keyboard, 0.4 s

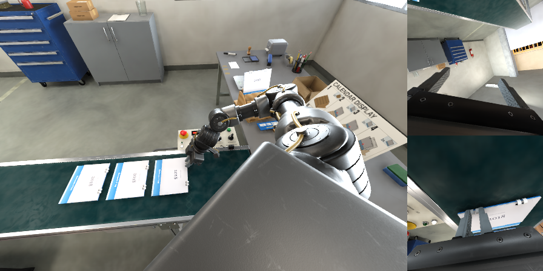R -77 665 408, -46 89 -4, 9 0 -100, 18. L -539 304 135, -80 22 56, -58 -52 -62, 110. Base. Head -46 49. Camera 687, 0 75 66, 100 0 0

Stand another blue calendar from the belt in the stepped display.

R> d36 r34 w5 i2 q6 l4 x18
